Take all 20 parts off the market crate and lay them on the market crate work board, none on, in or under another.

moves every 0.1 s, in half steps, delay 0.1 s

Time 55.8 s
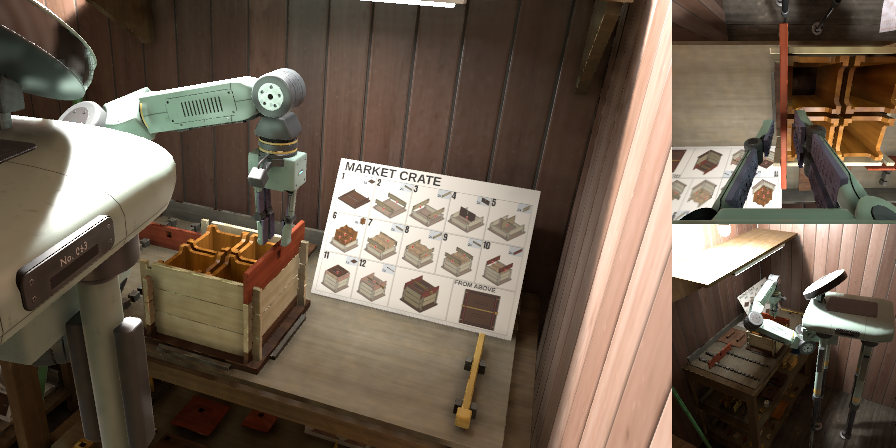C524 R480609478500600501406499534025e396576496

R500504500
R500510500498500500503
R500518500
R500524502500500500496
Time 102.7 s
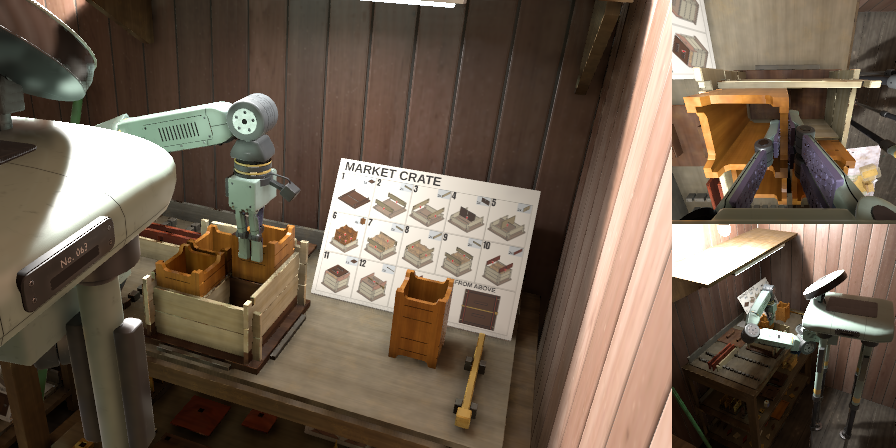C524 R468621486500600500465500406007e384588499

R500476500
R500470500
R500468500
R500468500
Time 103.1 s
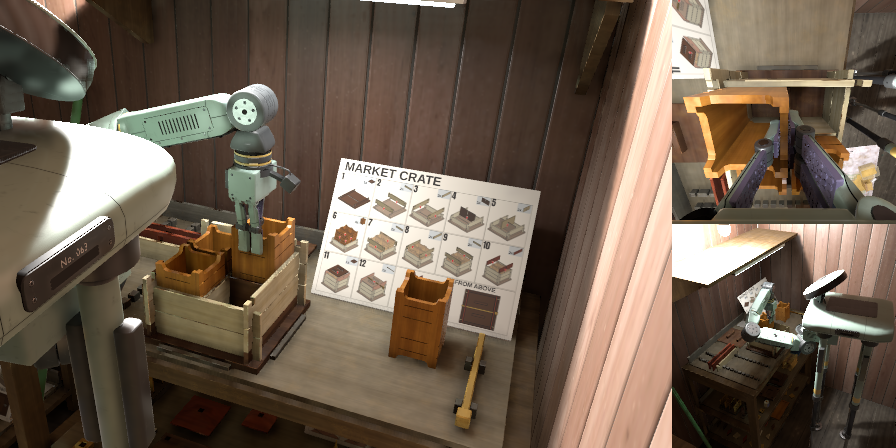C524 R468616486500600500465500406007e385585498

R500468500
R500468500
R500468500
R500470500
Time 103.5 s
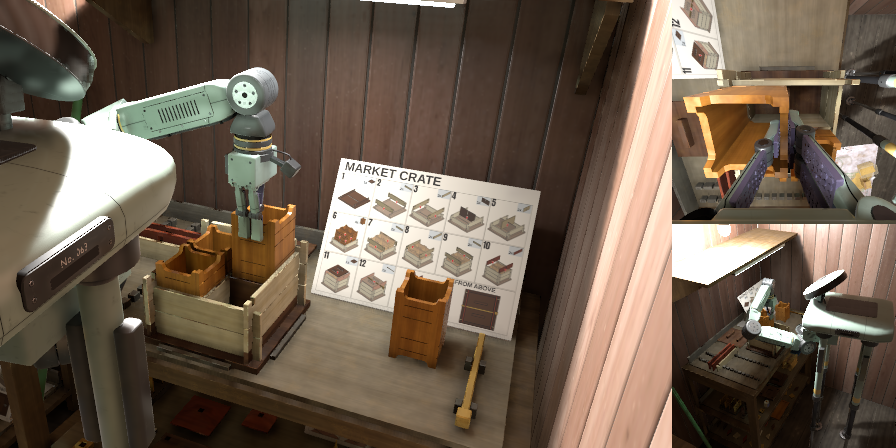C524 R468610486500600500465500406007e385583497

R500468500
R498466498
R498464496
R499464494
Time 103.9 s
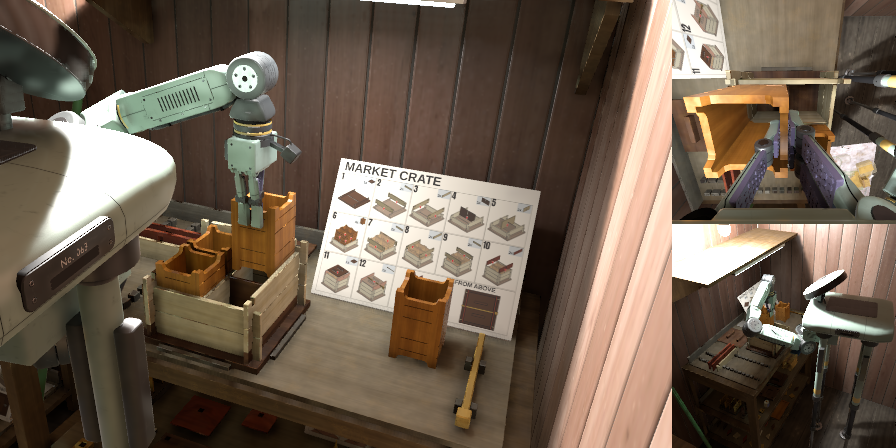C524 R468603486500600500465500406007e387580496

R499466494
R498474496
R498484498
hold
